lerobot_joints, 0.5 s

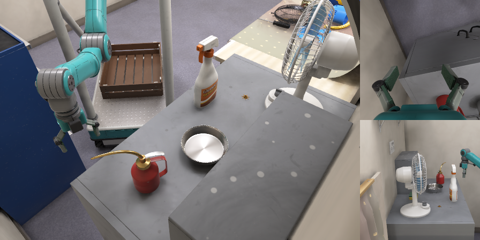R joints 3 45 71 0 -115 145, 1021 -36 871, 2 0 -100, -53 85 -1, 96. Camera 1571 243 1541, -68 4 -73, 7 100 -1
{"j1.pos": 2.8, "j2.pos": 44.6, "j3.pos": 71.1, "j4.pos": 0.0, "j5.pos": -114.5, "j6.pos": 145.4, "grip.pos": 100}

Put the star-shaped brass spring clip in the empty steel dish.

{"j1.pos": 0.4, "j2.pos": 38.2, "j3.pos": 82.8, "j4.pos": -0.4, "j5.pos": -114.3, "j6.pos": 133.5, "grip.pos": 93}
